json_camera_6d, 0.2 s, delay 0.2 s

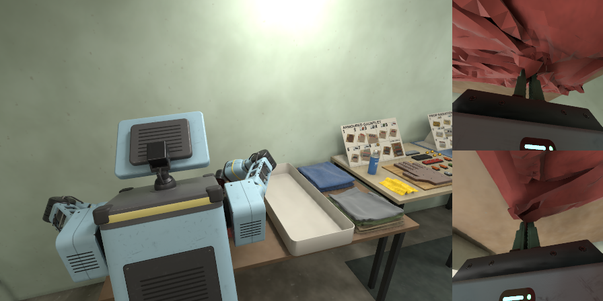R -27 305 1394, 2 72 69, -98 16 -13, 4. L -428 456 1208, 0 62 78, -98 16 -13, 7. Base. Camera 906, -9 -91 -40
{"right": {"position": [-0.027, 0.305, 1.394], "rotation": [0.205, 0.674, -0.710, -0.979, 0.157, -0.133], "gripper": 0.004}, "left": {"position": [-0.428, 0.456, 1.208], "rotation": [0.207, 0.767, -0.607, -0.978, 0.161, -0.130], "gripper": 0.007}, "base": [0.000, 0.000, 0.000]}

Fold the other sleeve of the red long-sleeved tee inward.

{"right": {"position": [-0.010, 0.333, 1.357], "rotation": [0.206, 0.726, -0.655, -0.978, 0.158, -0.132], "gripper": 0.000}, "left": {"position": [-0.428, 0.456, 1.208], "rotation": [0.207, 0.767, -0.607, -0.978, 0.161, -0.131], "gripper": 0.008}, "base": [0.000, 0.000, 0.000]}
